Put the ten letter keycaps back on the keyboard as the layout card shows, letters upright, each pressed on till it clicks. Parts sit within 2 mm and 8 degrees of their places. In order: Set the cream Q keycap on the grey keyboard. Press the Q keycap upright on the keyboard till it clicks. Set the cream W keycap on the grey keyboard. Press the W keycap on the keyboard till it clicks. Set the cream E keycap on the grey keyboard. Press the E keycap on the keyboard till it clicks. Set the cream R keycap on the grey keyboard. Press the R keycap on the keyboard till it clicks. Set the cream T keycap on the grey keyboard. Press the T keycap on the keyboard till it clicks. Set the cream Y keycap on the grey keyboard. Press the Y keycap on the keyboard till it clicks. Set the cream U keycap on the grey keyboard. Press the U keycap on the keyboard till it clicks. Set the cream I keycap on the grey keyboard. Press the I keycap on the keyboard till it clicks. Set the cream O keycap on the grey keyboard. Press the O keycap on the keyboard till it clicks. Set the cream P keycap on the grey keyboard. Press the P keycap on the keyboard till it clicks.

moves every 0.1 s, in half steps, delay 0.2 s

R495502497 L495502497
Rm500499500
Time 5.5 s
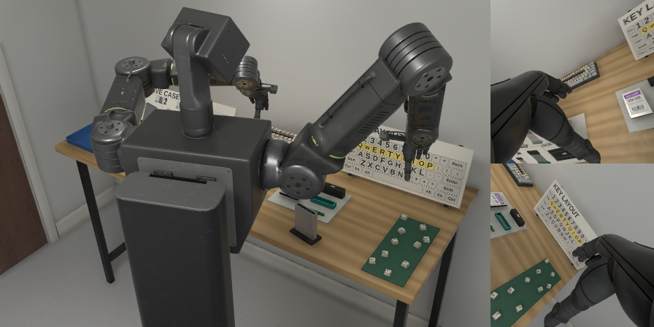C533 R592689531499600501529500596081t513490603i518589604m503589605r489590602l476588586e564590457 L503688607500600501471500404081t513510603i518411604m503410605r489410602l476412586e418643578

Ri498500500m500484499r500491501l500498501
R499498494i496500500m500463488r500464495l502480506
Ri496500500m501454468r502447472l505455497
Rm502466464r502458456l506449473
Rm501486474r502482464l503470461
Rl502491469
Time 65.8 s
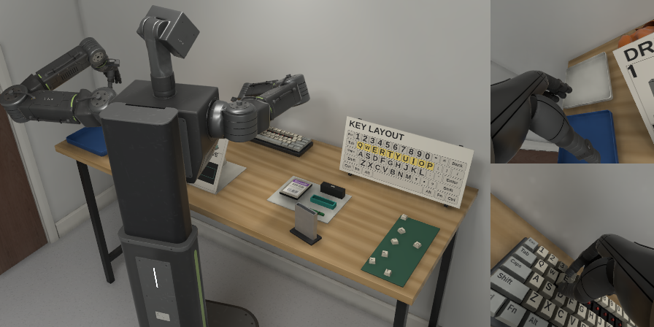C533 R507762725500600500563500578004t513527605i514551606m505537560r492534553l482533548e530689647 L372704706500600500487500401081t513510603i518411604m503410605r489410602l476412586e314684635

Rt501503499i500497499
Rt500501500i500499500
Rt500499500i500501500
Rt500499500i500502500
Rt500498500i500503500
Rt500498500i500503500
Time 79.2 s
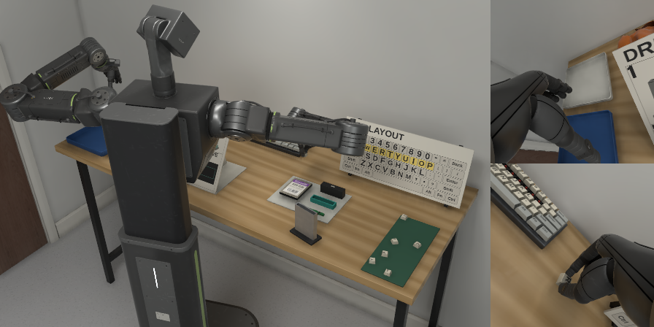C533 R540756663500600499546501589004t513527605i513551606m505537560r492534554l482533549e564693575 L372704706500600500487500401081t513510603i518411604m503410605r489410602l476412586e314683635

R426498631503410502500
R428498632503410502500
R431498634503410502500
R434496634503410502500
R435496632504410501500
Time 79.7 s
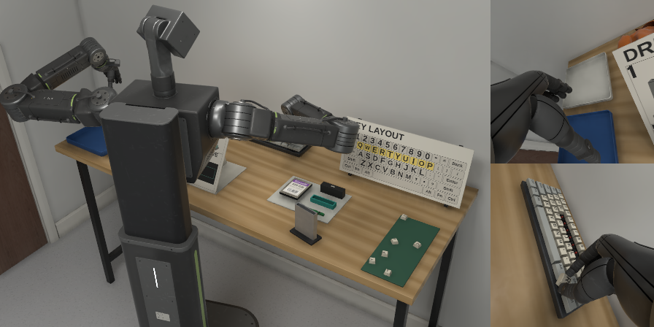C533 R527756688500600498488502599004t513527605i513551606m505537560r492534554l482533549e561702595 L372704706500600500487500401081t513510603i518411604m503410605r489410602l476412586e314683635

R437498629504414501500
R441502622504418501500
R449510603503430502500
R456516581503444502500
R468520556502462501500
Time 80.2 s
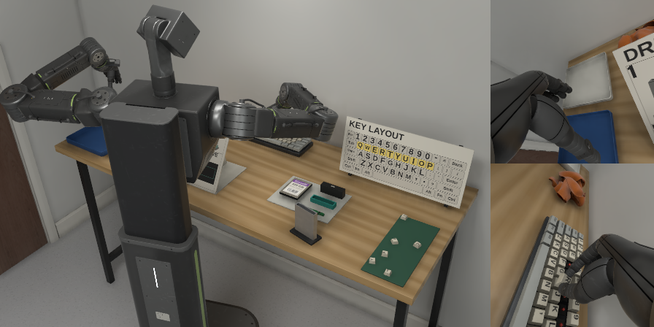C533 R514756714501600499433501574004t513527605i513551606m505537560r492534554l482533549e546706627 L372704706500600500487500401081t513510603i518411604m503410605r489410602l476412586e314683635

R480520535503476499500
R489516517
hold
hold
hold
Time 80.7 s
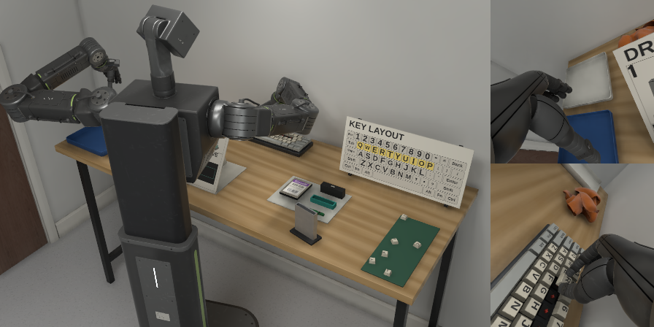C533 R510760722500600500421500561004t513527605i513551606m505537560r492534554l482533549e536707636 L372704706500600500487500401081t513510603i518411604m503410605r489410602l476412586e314683635

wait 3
R502498497
hold
hold
R502504497
R502510497499498502500
R502512497
hold
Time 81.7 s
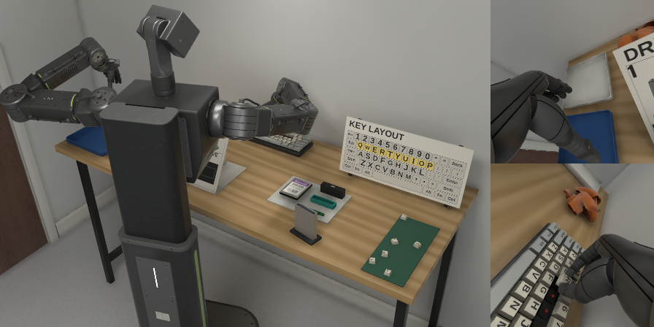C533 R510760722501600500421500561004t513527605i513551606m505537560r492534554l482533549e536708637 L372704706500600500487500401081t513510603i518411604m503410605r489410602l476412586e314683635

hold
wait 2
R499500497500502500500
R498500499500504500500
hold
hold
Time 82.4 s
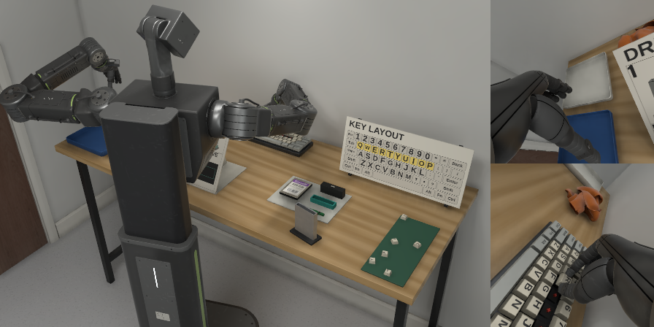C533 R510762722500600499421500561004t513527605i513550606m505537560r492534554l482533549e535708637 L372704706500600500487500401081t513510603i518411604m503410605r489410602l476412586e314683635

hold
hold
Rt500501500i500499500
R499500497503500499500t500501500i500501500
Rt500499500
R502500497501500498500t500499500i500502500
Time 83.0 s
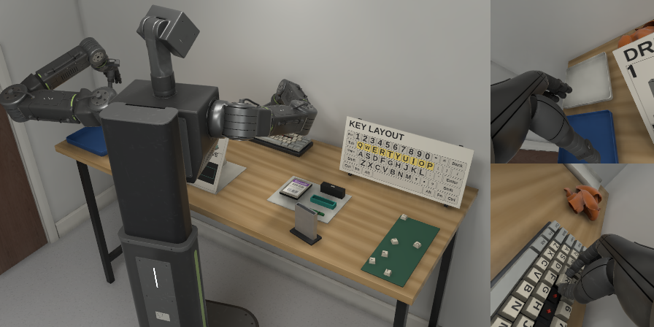C533 R510762722500600499421500562005t513526605i513550606m505537560r492534554l482533549e535708637 L372704706500600500487500401081t513510603i518411604m503410605r489410602l476412586e314683635

R503494495498500496500t500498500i499503500
R508488491494500491500t500497500i499504500
R517484485488500485500t500494500i499510500m500500501r500500501l500500501
R522484481484500480500t500496500i500507500
R521488483487500484500m500500501r500500501l500500501
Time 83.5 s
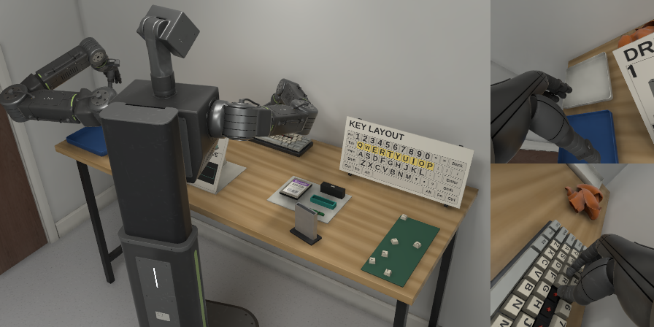C533 R511761722503600499421503562010t512523605i513553606m505537560r492534554l482533549e536708637 L372704706500600500487500401081t513510603i518411604m503410605r489410602l476412586e314683635

Rm500500501r500500501
R507496493496500495500
Ri500499500
hold
hold
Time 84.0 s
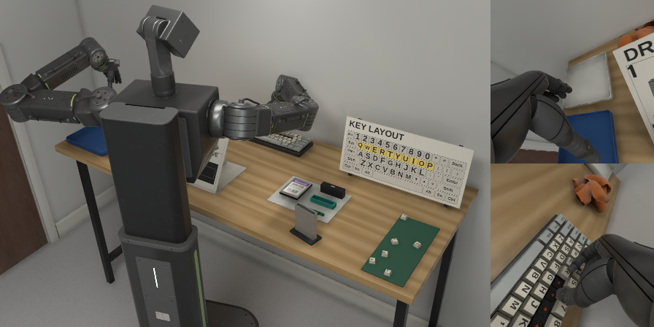C533 R514760719511599492422514561016t512520605i513559606m505537562r492534555l482533550e536705637 L372704706500600500487500401081t513510603i518411604m503410605r489410602l476412586e314683635

R501504498
R501510498
R501518498e493500507
R501522498
R501518498
hold
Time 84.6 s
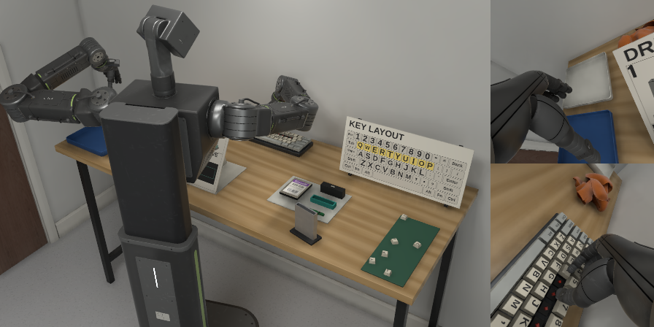C533 R514761719511599492422514561016t512520605i513559606m505537562r492534555l482533550e536705638 L372704706500600500487500401081t513510603i518411604m503410605r489410602l476412586e314683635

Ri499502500
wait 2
Ri499504501
R505510496498500499500
R506500494502500504500i499505501
R508486491508502510500
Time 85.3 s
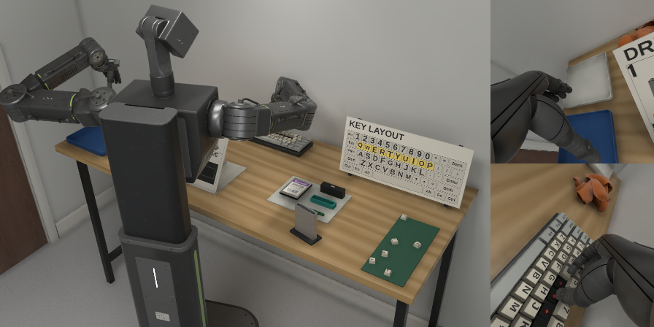C533 R513762720510599493422513561015t512520605i513557605m505537562r492534555l482533550e536705638 L372704705500600500487500401081t513510603i518411604m503410605r489410602l476412586e314683635

R514476478512506515500
R520468458515512517500i500504501
R529468426512522515500i500499500
R539472397508532510500i500497500
R548482372504540505500
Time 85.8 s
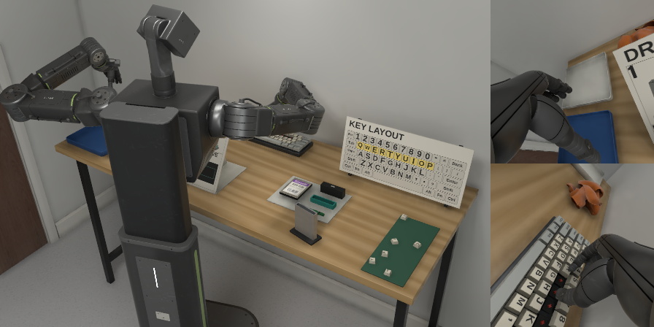C533 R515759717503600498424504565017t512520605i512562606m505537562r492534555l482533550e541706633 L372705706500600500487500401081t513510603i518411604m503410605r489410602l476412586e314683635

R558490354501546503500
R563496343499550502500
R565498335499554502500
R565498332499554502500
R563498331499554502500
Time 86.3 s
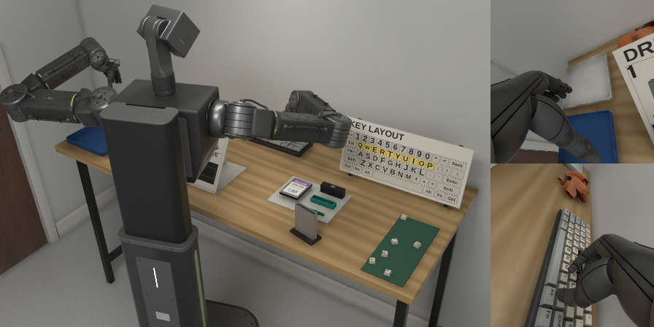C533 R527756689501600501447500585016t512520605i512559606m505537562r492534555l482533550e560702599 L372704706500600500487500401081t513510603i518411604m503410605r489410602l476412586e314683635

R562498333499554502500
R560500331499554502500
R562498333499554502500
R562498333497554501500
R562498333497554501500e459390377
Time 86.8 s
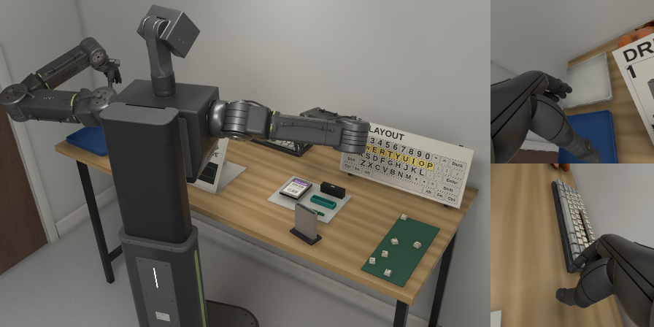C533 R538756661500600501478499597016t512520605i512559606m505537562r492534555l482533550e564690573 L372704705500600500487500401081t513510603i518411604m503410605r489410602l476412586e314683635

R561500334497554501500
R560502336499552502500
R559504333499552502500
R558502332499548502500
R559500330499546502500
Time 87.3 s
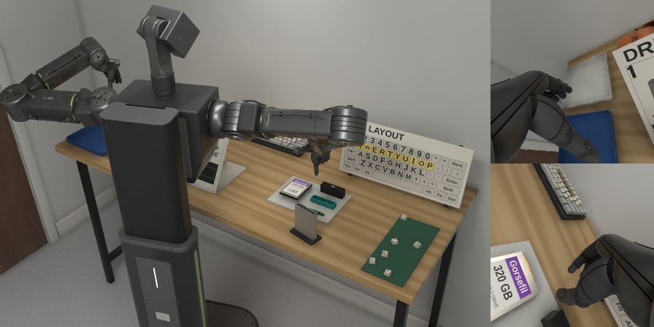C533 R550756630501600500513500599016t512520605i512559606m505537562r492534555l482533550e557669549 L372704706500600500487500401081t513510603i518411604m503410605r489410602l476412586e314683635

R556498331499540502500
R553498332499534502500
R553496332500528500500
R553494332498524499500
R556494331498518499500
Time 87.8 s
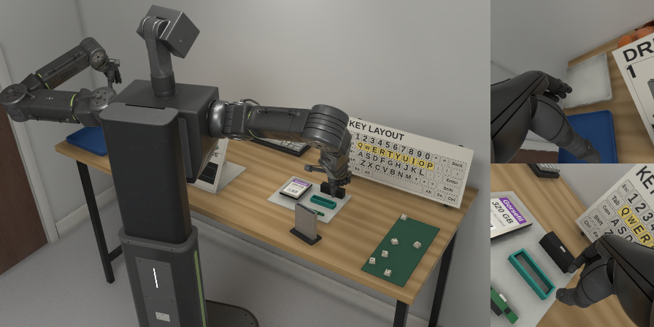C533 R561756598500600501539500592016t512520605i512559606m505537562r492534555l482533550e540658530 L372704705500600500487500401081t513510603i518411604m503410605r489410602l476412586e314683635

R556496331
R555500333499508502500
R553502336499506502500
R552502333498506499500
R552500333498506499500
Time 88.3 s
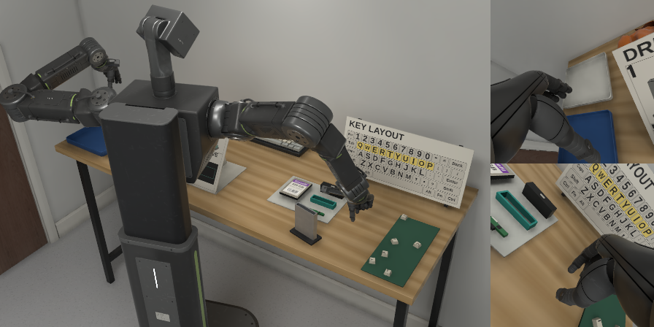C533 R572755566500600501548499587016t512520605i512559606m505537562r492534555l482533550e529650524 L372704705500600500487500401081t513510603i518411604m503410605r489410602l476412586e314683635

R549504338
R546510350497504501500
R540524373497504501500
R534538400
R525546433
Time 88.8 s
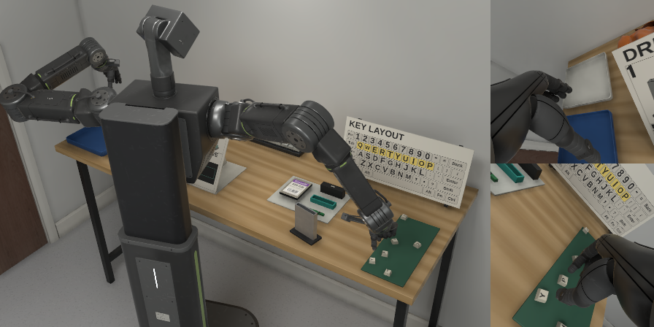C533 R582757533500600501551500586016t512520605i512559606m505537562r492534555l482533550e530655523 L372704705500600500487500401081t513510603i518411604m503410605r489410602l476412586e314683635

R516548461498502499500
R509536482
R504522493
hold
hold
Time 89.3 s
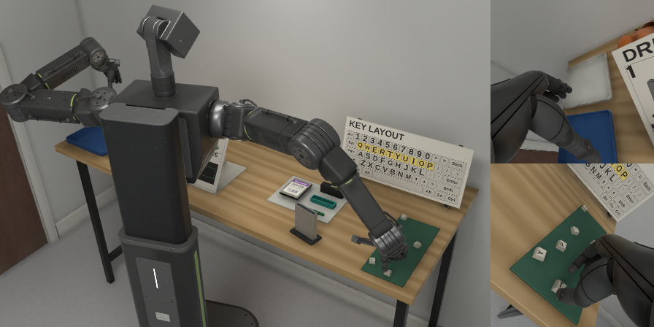C533 R585764524500600500552500585016t512520605i512559606m505537562r492534555l482533550e533664522 L372704705500600500487500401081t513510603i518411604m503410605r489410602l476412586e314683635

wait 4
R499500502
R498500503
hold
hold
hold
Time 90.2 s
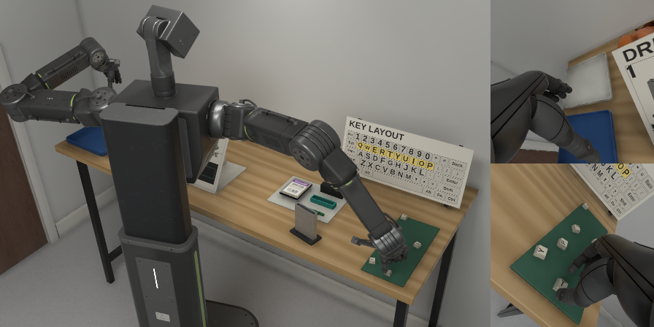C533 R585765524500600500553500585016t512520605i512559606m505537562r492534555l482533550e533665522 L372704705500600500487500401081t513510603i518411604m503410605r489410602l476412586e314683635

hold
R505502496
R507508493
R507516493
R506522494
R504522498
R504518498
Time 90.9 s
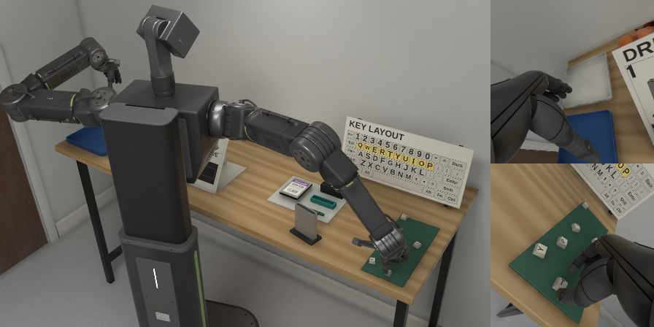C533 R586766524500600500552500585016t512520605i512559606m505537562r492534555l482533550e533666522 L372704705500600500487500401081t513510603i518411604m503410605r489410602l476412586e314683635

R501512498
hold
hold
Rt500500499
Ri501500499
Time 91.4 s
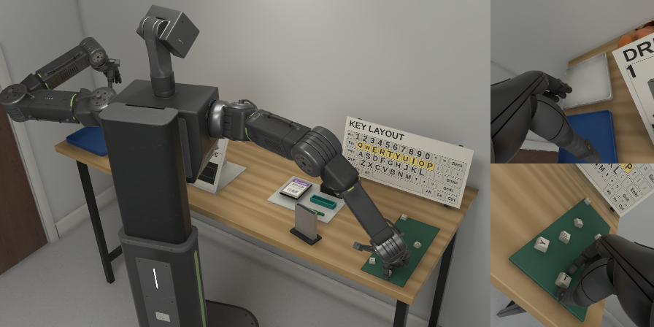C533 R587769523500600500553500585016t512520605i512559606m505537562r492534555l482533550e534669522 L372704705500600500487500401081t513510603i518411604m503410605r489410602l476412586e314683635

hold
hold
R497504501t500501500i500499500
Rt501509498i501491498m500500499r500500499l500500499
Rt502519495i503482495m500500497r500500497l500500498
Rt503524492i504476492
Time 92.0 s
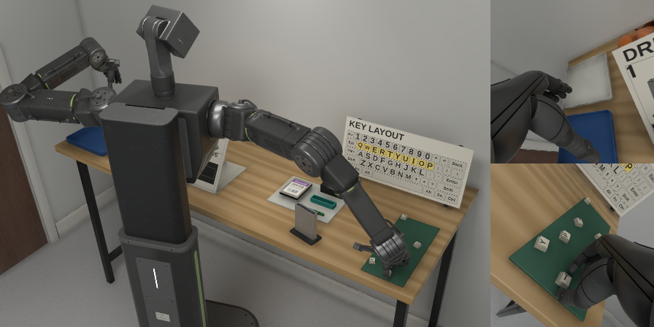C533 R587769523500600500553500585016t512520604i513560605m505537562r492534555l482533550e534669522 L372704705500600500487500401081t513510603i518411604m503410605r489410602l476412586e314683635

Rt501514495i502486495m500500497r500500498l501500498
Rt500505499i499495499m500500497r500500498l501501498
Rt500496502i498503502r500500498
Rt500492502i498507502m500500497r500500498l500500498
Rm500499500r499501500l499500500
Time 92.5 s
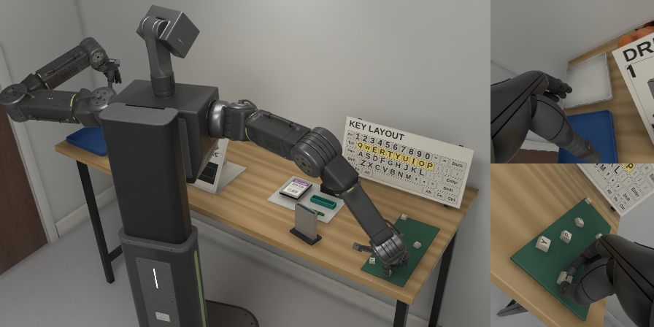C533 R586769523500600500553500585003t513529603i514551603m506537557r492534551l483534546e534669522 L372704705500600500487500401081t513510603i518411604m503410605r489410602l476412586e314683635

R499502502500496500500m500499503r499501502l500500502
R499502502500492500500
Rt500496501m500500504r500500503l501499502
hold
R499502502
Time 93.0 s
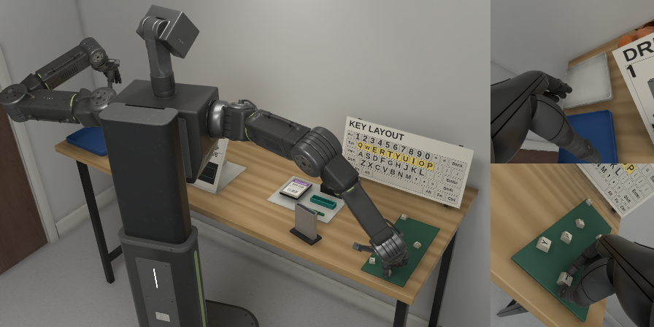C533 R586769523500600500551500586008t513524604i513554604m506536559r491534552l482534547e534669522 L372704705500600500487500401081t513510603i518411604m503410605r489410602l476412586e314683635

hold
hold
hold
Rt500502500i500498500l500500501
hold
Rm500500499r500500499l500501500
Rt500502500
Rl500500499
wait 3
R502500501
R500494500
R500484500
R500472500t500502500i500499500
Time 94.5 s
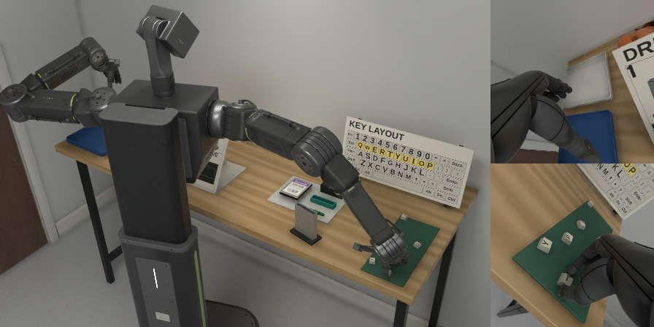C533 R586769524500600500550500587008t512524604i513555605m506536560r492534553l482533548e534669522 L372704705500600500487500401081t513510603i518411604m503410605r489410602l476412586e314683635

R499468502
Rm499501503r500500502l500500502
Rt500504500i500497500
Rt500504500r500500502
Rt500504500i500496500
